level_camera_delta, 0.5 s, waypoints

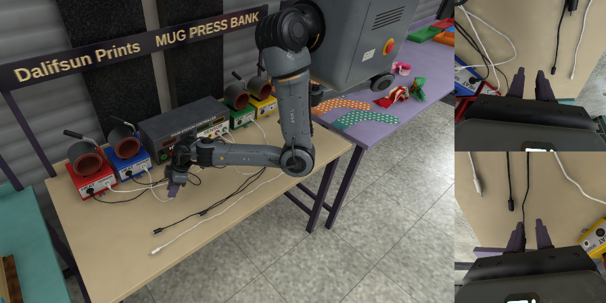R 314 828 1103, 14 97 22, -84 0 54, 25. L -206 819 703, -35 93 -8, 24 0 -97, 25. Base. Camera 1730, 0 66 75, 100 0 0

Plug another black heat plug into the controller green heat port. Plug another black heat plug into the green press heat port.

R526529468500529500500 L463526411500474500500 B500500500
